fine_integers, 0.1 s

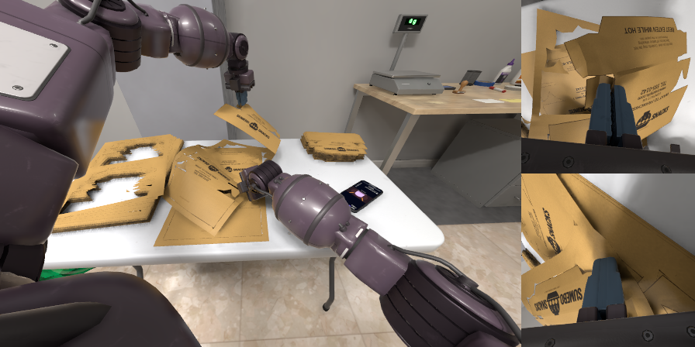R 630 396 17, 20 67 -72, -22 -68 -69, 0. L 809 590 233, 19 8 -98, 37 -93 -1, 2. Camera 332 58 416, 59 54 -60, 68 -74 0
63021,39601,1735,-23497,3602,-1307,0,80855,59033,23299,-30227,-5864,-3085,173

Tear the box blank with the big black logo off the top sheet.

63070,39589,1150,-23580,3643,-1232,18,81556,56159,18833,-30629,-5942,-1373,0
